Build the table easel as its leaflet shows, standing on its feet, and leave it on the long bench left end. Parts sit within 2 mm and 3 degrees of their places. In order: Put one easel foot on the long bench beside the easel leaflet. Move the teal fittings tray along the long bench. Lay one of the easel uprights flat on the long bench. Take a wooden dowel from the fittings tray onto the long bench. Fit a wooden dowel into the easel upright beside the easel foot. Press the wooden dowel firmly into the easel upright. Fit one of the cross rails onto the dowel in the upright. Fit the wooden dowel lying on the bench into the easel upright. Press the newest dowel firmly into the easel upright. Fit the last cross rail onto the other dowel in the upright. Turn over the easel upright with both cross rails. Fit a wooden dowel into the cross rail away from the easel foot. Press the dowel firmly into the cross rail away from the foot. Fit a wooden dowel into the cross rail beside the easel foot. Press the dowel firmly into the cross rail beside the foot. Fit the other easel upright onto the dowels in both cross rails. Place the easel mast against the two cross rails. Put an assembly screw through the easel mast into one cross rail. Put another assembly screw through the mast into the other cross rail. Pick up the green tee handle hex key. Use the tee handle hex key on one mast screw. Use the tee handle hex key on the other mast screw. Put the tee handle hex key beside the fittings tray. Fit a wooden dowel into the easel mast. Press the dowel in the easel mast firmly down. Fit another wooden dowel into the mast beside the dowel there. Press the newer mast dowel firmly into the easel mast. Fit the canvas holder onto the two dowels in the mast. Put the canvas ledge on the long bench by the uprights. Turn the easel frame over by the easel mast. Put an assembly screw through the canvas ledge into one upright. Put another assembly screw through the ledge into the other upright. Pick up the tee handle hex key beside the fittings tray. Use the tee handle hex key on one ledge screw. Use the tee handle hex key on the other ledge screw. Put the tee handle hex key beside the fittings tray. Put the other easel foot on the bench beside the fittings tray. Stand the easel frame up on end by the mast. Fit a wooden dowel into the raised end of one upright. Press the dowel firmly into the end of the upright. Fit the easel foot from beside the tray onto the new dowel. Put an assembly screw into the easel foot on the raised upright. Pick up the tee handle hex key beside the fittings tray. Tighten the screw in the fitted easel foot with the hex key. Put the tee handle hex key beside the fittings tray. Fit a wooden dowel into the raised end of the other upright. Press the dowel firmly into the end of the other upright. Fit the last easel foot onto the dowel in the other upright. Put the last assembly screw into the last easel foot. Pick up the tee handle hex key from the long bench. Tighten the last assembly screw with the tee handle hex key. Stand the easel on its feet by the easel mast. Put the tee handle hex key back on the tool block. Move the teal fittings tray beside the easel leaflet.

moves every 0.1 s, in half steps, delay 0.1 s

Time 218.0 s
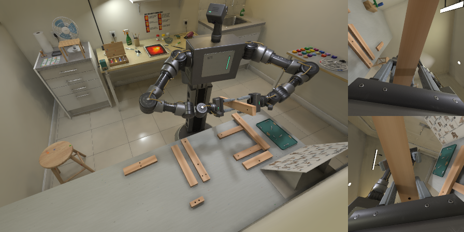C546 R590662429597500523512586451047e460648418 L590655417403500477488414550061e706634470

L500500502500500500460
L500500502500500500490
L500500502500500500490
L500500500500500500490
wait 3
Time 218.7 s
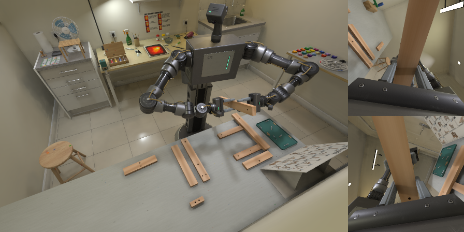C546 R590662429597500523512586451047e460648418 L590655417403500477488414550047e706635470

hold
R500500500500500500523
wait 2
L500498502
R500500502
hold
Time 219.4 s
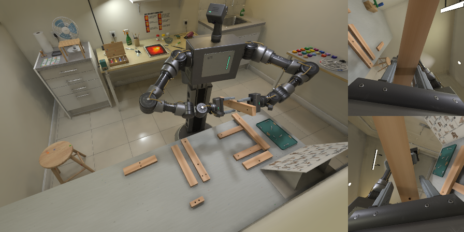C546 R590662429597500523512586451070e460648418 L590656417403500477488414550047e706634470

R494500499
R483500495
R459500491 L498508498505498495500
R433500486498500502500 L497522493508496487500e499480494
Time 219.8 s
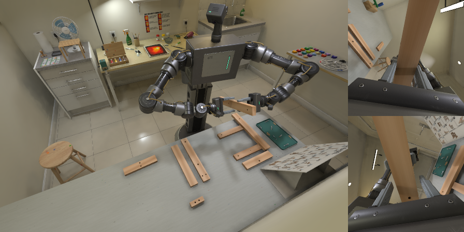C546 R589662428597500523512586451070e459648419 L590656417403500477488414550047e706634470

R420504482492500509500 L496542489516492477500e492470486
R420508482485498518500 L497560485522486465500e489460482
R428512481477496528500 L499574484528482458500e482454474
R438516483467496539500 L502578480528482456500e472450464
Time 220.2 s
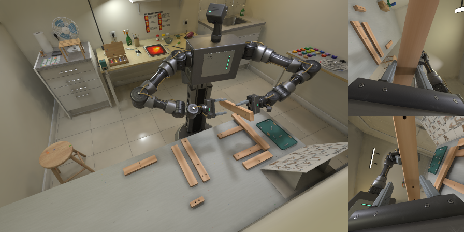C546 R574663425597507523507584446070e447642425 L589663415405517472473412540047e705629468

R440518485462496544500e482450511 L504582480530482455500e459448456
R440518485461496546500e477426514 L503580482530480455500e450446450
R436520484461496546500 L503584482530480455500e435448444
R436514483461496546500 L503580482528482454500
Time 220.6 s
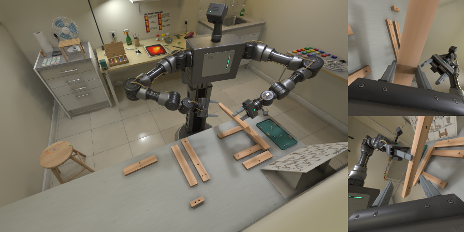C546 R561667421589542519485565426070e439624430 L590682411422554468440421514047e694617457

R436516483463496546500 L507580485528482454500
R435514478461496546500 L506580487530482455500
R437514479461496546500 L506578489530482455500
R435512478461496548500 L506576489531482453500
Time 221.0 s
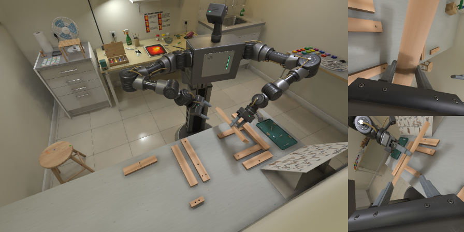C546 R548670417571570506471536411070e438614431 L591698408447580474418443491047e676611445

R435512478461496548500 L506572487529480452500
R437510479461496546500e526444488 L506572487528480454500e368500454
R447506480467496539500 L506572489528482458500e368516464
R460502485474498530500 L506568491525484460500
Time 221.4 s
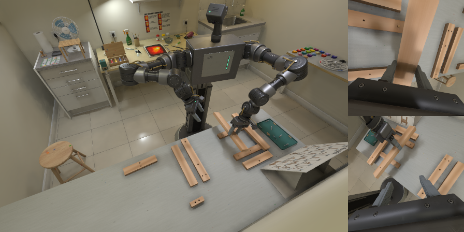C546 R535672413547587486468502405070e442604430 L592713405478597487408475471047e650611435

R475502491484498520500 L503564492520488467500
R490504498 L501562494514492476500e429558487
R498502500499500504500 L500556498508494487500e461562493
L502540502
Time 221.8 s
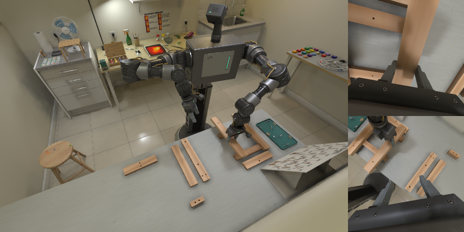C546 R530673411537590478469489405070e445601428 L593726403499600499408498461047e634622433

L502522502
hold
hold
hold
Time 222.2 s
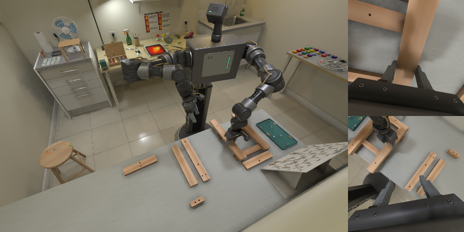C546 R530673411536591478469490405070e445601428 L593731403500600499408499461047e634624433

hold
hold
hold
hold
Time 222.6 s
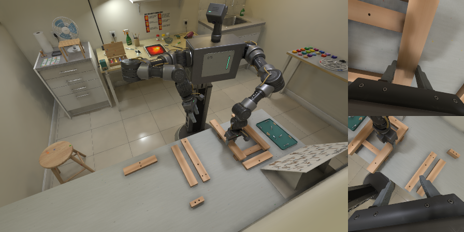C546 R530673411536591478469490405070e445601428 L593731403500600499408499461047e634624433

hold
hold
L502500498502500498500
L504502499
L504504501
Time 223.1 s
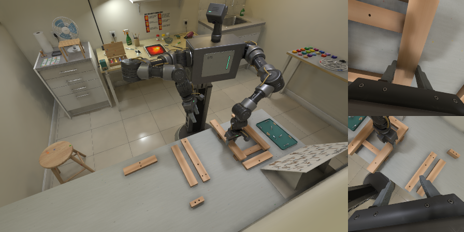C546 R530673411536591478469490405070e445601428 L593731403500600500408500461047e633624433

L502506502500502500500e506512501
L502510502e508524499
L502514502
L502518502
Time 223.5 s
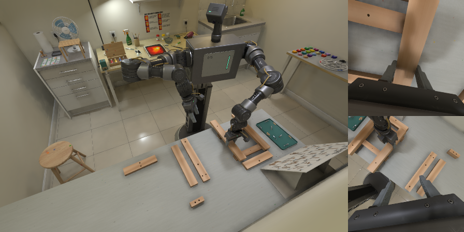C546 R530673411536591478469490405070e445601428 L594733403501600500408500462047e634627433

L502520502
L502528500
L502534500
L502540500
